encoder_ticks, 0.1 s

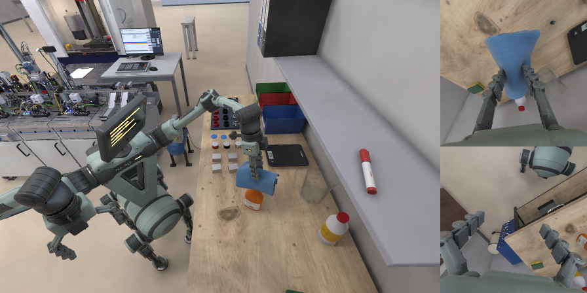R joints 142 41 -102 85 -52 115 -132, 467 -215 277, 0 0 -100, 0 100 0, 116. L joints 138 35 -118 63 -66 100 -137, 628 302 250, 20 8 -98, -35 94 0, 40. Torso joints 293. Camera 879 -119 826, -53 50 -69, 71 71 -4
3661,2514,884,3011,1455,3358,547,116,3619,2444,706,2768,1302,3189,486,40,293

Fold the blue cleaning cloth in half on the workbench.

3661,2514,884,3011,1455,3358,547,116,3615,2439,705,2760,1303,3195,481,30,293
